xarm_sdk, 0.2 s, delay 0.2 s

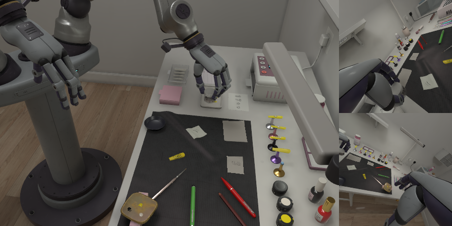R 566 -163 282, 0 0 -100, 98 20 0, 106, tips 16 -12 136, 28 115 137, 5 116 138, -18 116 134. L 664 264 104, 9 5 -100, -99 -10 -9, 32, tips 17 -25 137, 24 -73 138, 5 -75 138, -13 -68 134. Camera 1129 -383 660, -55 55 -63, 71 71 0
right.set_servo_cartesian([565.5, -162.9, 282.4, -179.9, 0.0, 101.4])
right.set_gripper_position(850)
right.move_thumb(16.4, -12.1, 135.7)
right.move_index(28.4, 114.7, 137.3)
right.move_middle(5.5, 115.7, 137.9)
right.move_ring(-17.6, 115.8, 133.9)
left.set_servo_cartesian([663.6, 263.5, 104.5, -174.8, 2.2, -84.2])
left.set_gripper_position(258)
left.move_thumb(16.7, -25.4, 136.7)
left.move_index(24.4, -73.0, 138.1)
left.move_middle(5.5, -75.0, 138.3)
left.move_ring(-13.3, -68.3, 133.9)

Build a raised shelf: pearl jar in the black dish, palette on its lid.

right.set_servo_cartesian([565.6, -162.9, 282.5, -180.0, 0.0, 101.4])
left.set_servo_cartesian([611.5, 176.9, 104.7, -175.1, 1.9, -84.2])
left.set_gripper_position(139)
left.move_thumb(17.0, -37.2, 134.6)
left.move_index(24.5, -67.6, 136.9)
left.move_middle(5.5, -69.1, 136.5)
left.move_ring(-13.5, -68.2, 134.0)
